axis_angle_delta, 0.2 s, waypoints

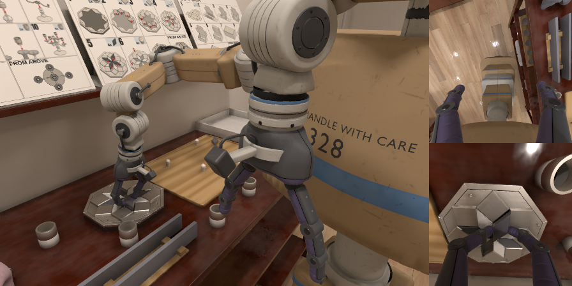R 264 -527 809, 5 -19 -98, 97 26 0, 24, tips 0 -20 145, 0 20 147. L 284 -32 1032, 0 0 -100, 0 -100 0, 126, tips 0 75 146, 0 -74 147. Base. Camera 513 140 1276, -59 -70 -40, -77 64 1

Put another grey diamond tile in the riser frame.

right position: -0.1 0.0 -0.2; gripper: 0.9; thumb: 0.0 0.7 -0.2; index: 0.0 -0.9 -0.3
left position: 0.0 0.0 0.0; rotation: 0.92 0.39 0.03 0.1
base: 0.0 0.0 0.0
